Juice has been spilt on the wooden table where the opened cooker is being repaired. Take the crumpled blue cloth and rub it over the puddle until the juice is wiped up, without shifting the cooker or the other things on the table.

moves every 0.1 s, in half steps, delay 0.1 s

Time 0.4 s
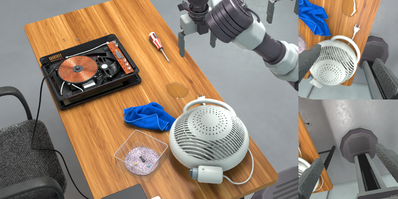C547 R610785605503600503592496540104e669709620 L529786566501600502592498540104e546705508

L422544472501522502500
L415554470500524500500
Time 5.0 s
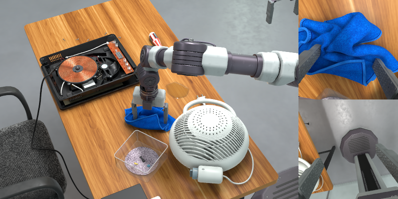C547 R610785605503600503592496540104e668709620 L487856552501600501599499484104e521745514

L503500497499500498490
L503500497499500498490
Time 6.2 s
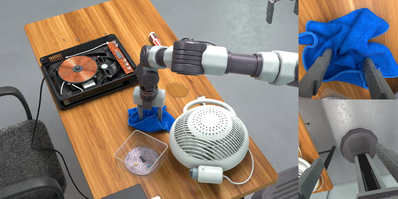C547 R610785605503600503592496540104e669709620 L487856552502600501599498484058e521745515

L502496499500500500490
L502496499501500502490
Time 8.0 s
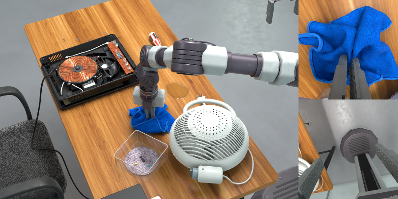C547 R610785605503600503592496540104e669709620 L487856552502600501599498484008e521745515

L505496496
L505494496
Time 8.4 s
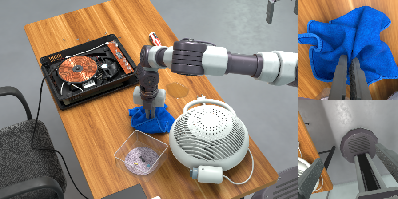C547 R610785605503600503592496540104e669709620 L488856552502600501599498484008e521745515

hold
L504494499
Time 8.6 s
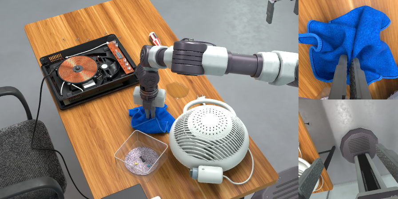C547 R610785605503600503592496540104e669709620 L488856552502600501599498484008e521745515

L504476502
L507454505
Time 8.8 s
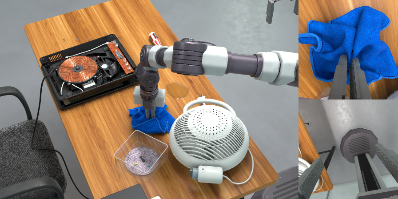C547 R610785605503600503592496540104e669709620 L488855552502600501599498484008e521745515

L511430509
L518412514
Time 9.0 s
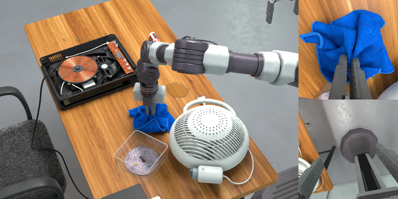C547 R610785605503600503592496540104e669709620 L488848553502600501599498484008e523740513

L528408532
L542414554
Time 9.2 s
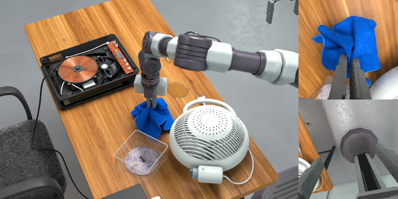C547 R610785605503600503592496540104e669709620 L491839556502600501599499484008e525735513

L558440575
L567470588
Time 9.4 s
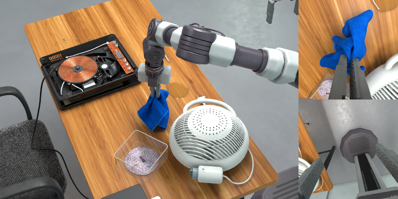C547 R610785605503600503592496540104e669709620 L494833561501600501599499484008e526732515

L568508587
L564536582
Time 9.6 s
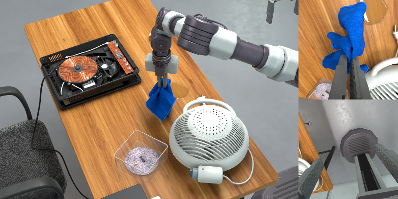C547 R610785605503600503592496540104e669709620 L501831570502600500599499484008e527729521

L550570563
L535592546
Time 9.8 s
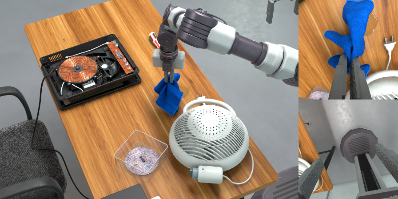C547 R610785605503600503592496540104e668709620 L507836578502600500599498484008e527729528

L522594526503500500500
L513580512
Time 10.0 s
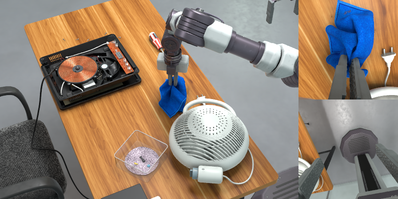C547 R610785605503600503592496540104e668709620 L510846582502600500599498484008e526733535

L507560505
L504540502
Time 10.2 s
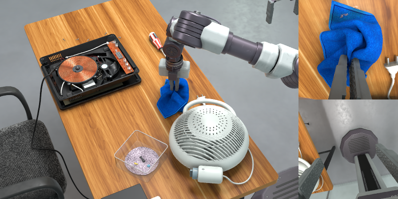C547 R610785605503600503592496540104e668709620 L511854583502600500599498484008e525738539

L503520500
L502506499
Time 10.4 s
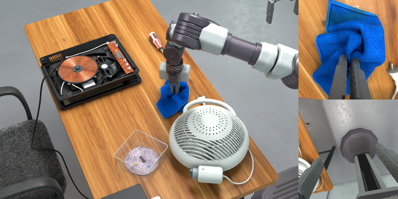C547 R610785605503600503592496540104e669709620 L511858584502600501599498484008e524741540

hold
hold
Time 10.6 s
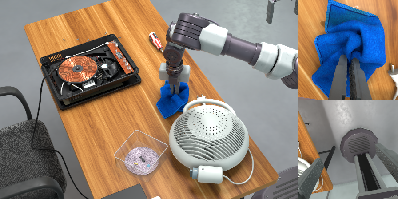C547 R610785605503600503592496540104e669709620 L511858584502600501599498484008e524742540

hold
L512500492
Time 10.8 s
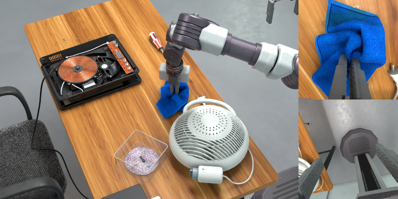C547 R610785605503600503592496540104e669709620 L511858584502600501599498484008e524742540

L529500485
L545500487
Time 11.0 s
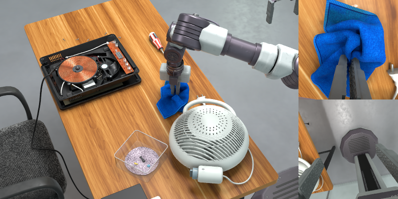C547 R610785605503600503592496540104e668709620 L513858583502600501599499484008e524741539

L554500501
L550500523500502500500
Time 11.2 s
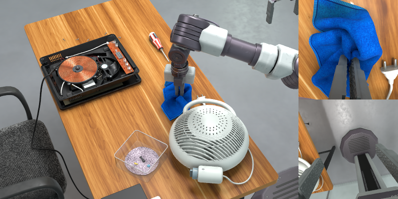C547 R610785605503600503592496540104e668709620 L518858582502600501599499484008e524741539

L538500541
L522500552
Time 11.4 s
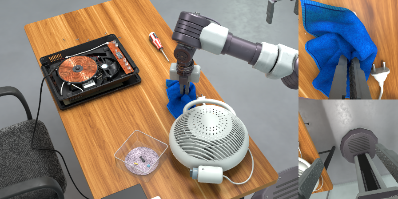C547 R610785605503600503592496540104e668709620 L522858585501600501599499483008e524741541

L504500555
L485500553
